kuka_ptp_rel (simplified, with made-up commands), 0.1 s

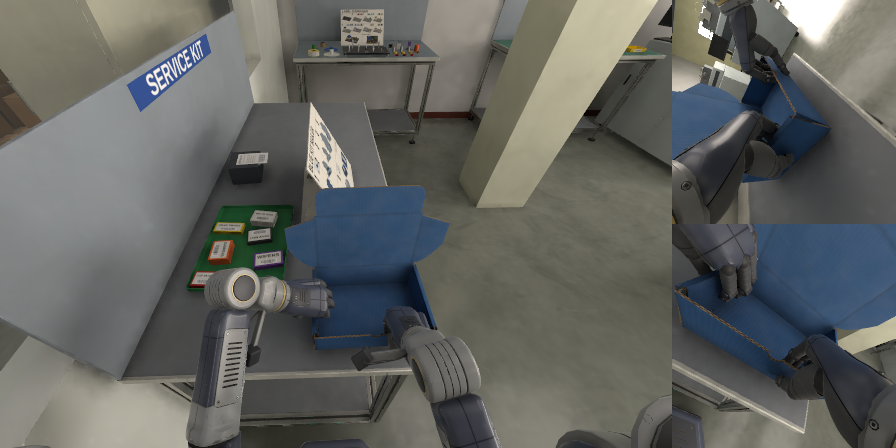R joints 6 -20 -24 132 -17 -77 13, 337 -134 888, 1 1 -100, 100 -1 1, 0, tips 15 44 123, 20 56 125, 5 57 125, -13 57 122, -28 56 109. L joints -46 11 38 109 30 -94 -82, 411 34 893, 34 -4 -94, 2 100 -3, 4, tips 15 -41 124, 22 -59 125, 4 -59 125, -12 -59 121, -27 -59 109. Torso joints 611. Base. Camera 113 -4 1475, 71 -3 -71, -5 -100 0

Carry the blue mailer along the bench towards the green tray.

R: PTP_REL {A1 0.70, A2 -0.52, A3 2.03, A4 0.38, A5 2.08, A6 0.53, A7 -2.24}
L: PTP_REL {A1 -0.86, A2 0.26, A3 -0.89, A4 -0.44, A5 -0.79, A6 1.04, A7 1.20}
L: GRIP(0.0)
